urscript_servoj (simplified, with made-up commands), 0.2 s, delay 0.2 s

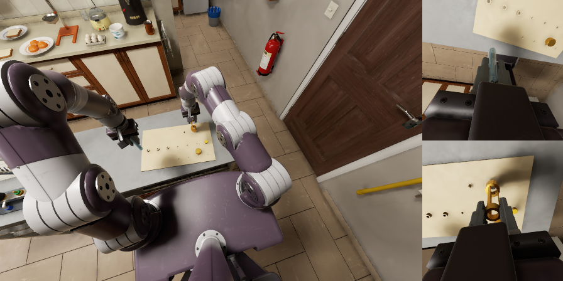R joints -16 73 -11 81 0 37 16, 545 -54 954, 0 0 -100, -1 -100 0, 27. L joints 5 15 17 116 0 32 -5, 390 216 1116, 0 0 -100, 0 -100 0, 15. Torso joints 856. Base. Camera 6 -16 1713, 44 -13 -89, -27 -96 0
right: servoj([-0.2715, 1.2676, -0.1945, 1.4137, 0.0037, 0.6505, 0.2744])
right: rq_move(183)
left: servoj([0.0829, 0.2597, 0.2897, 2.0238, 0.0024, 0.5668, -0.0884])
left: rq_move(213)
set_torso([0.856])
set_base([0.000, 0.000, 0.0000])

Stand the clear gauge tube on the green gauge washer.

right: servoj([-0.2238, 1.0674, -0.1754, 1.6155, 0.0034, 0.6326, 0.2204])
right: rq_move(199)
left: servoj([0.0825, 0.2605, 0.2898, 2.0228, 0.0023, 0.5666, -0.0879])
left: rq_move(221)
